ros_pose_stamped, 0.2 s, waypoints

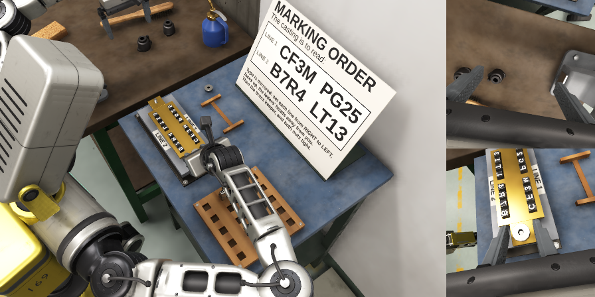R 383 -70 57, 16 66 -73, 97 -24 0, 38. L 518 322 164, 0 0 -100, -97 23 0, 110. Base. Camera 52 -487 912, 38 37 -85, 67 -74 -2
right_pose: {position: {x: 0.3826, y: -0.0703, z: 0.0575}, orientation: {x: -0.732, y: -0.575, z: -0.287, w: 0.227}}
right_gripper: {position: 0.0377}
left_pose: {position: {x: 0.5181, y: 0.3223, z: 0.1640}, orientation: {x: 0.619, y: -0.786, z: 0.001, w: 0.001}}
left_gripper: {position: 0.1100}
base: {forward: 0.0000, left: 0.0000, turn_left: 0.000}

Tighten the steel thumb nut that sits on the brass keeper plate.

right_pose: {position: {x: 0.3828, y: -0.0691, z: 0.0585}, orientation: {x: -0.749, y: -0.590, z: -0.237, w: 0.186}}
left_pose: {position: {x: 0.5182, y: 0.3226, z: 0.1639}, orientation: {x: 0.619, y: -0.786, z: 0.001, w: 0.001}}
base: {forward: -0.0002, left: -0.0001, turn_left: 0.000}
